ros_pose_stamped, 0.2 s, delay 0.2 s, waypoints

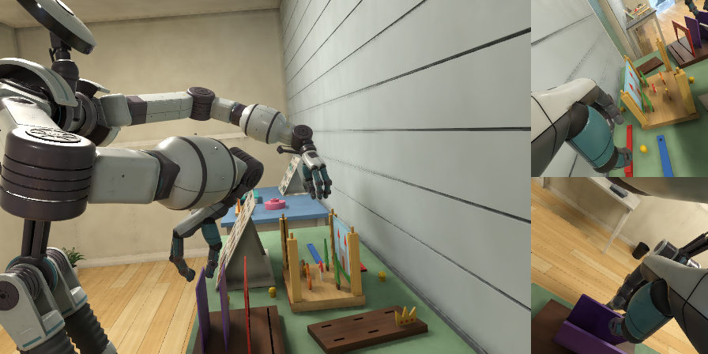R 420 -280 946, 0 0 -100, -100 0 0, 22, tips 22 37 153, 30 79 154, 6 79 155. L 795 296 1004, 4 -13 -99, -30 94 -14, 44, tips 21 -25 153, 29 -90 154, 6 -90 154. Base. Camera 555 -1224 1252, 4 99 -11, 100 -5 -9
right_pose: {position: {x: 0.4200, y: -0.2799, z: 0.9459}, orientation: {x: -0.707, y: 0.707, z: -0.003, w: 0.000}}
right_gripper: {position: 0.0218}
right_thumb: {thumb_x: 0.0215, thumb_y: 0.0371, thumb_z: 0.1531}
right_index: {index_x: 0.0298, index_y: 0.0791, index_z: 0.1543}
right_middle: {middle_x: 0.0059, middle_y: 0.0794, middle_z: 0.1547}
left_pose: {position: {x: 0.7953, y: 0.2965, z: 1.0038}, orientation: {x: -0.155, y: 0.986, z: -0.068, w: 0.008}}
left_gripper: {position: 0.0444}
left_thumb: {thumb_x: 0.0212, thumb_y: -0.0253, thumb_z: 0.1530}
left_index: {index_x: 0.0295, index_y: -0.0899, index_z: 0.1543}
left_middle: {middle_x: 0.0056, middle_y: -0.0903, middle_z: 0.1542}
base: {forward: 0.0000, left: 0.0000, turn_left: 0.000}

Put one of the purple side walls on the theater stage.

right_pose: {position: {x: 0.4202, y: -0.2815, z: 0.9348}, orientation: {x: -0.707, y: 0.707, z: 0.000, w: -0.002}}
right_gripper: {position: 0.0220}
right_index: {index_x: 0.0298, index_y: 0.0785, index_z: 0.1543}
left_pose: {position: {x: 0.7955, y: 0.2963, z: 1.0041}, orientation: {x: -0.155, y: 0.986, z: -0.068, w: 0.008}}
left_gripper: {position: 0.0443}
left_thumb: {thumb_x: 0.0213, thumb_y: -0.0254, thumb_z: 0.1530}
left_index: {index_x: 0.0294, index_y: -0.0892, index_z: 0.1544}
base: {forward: 0.0002, left: -0.0003, turn_left: 0.000}
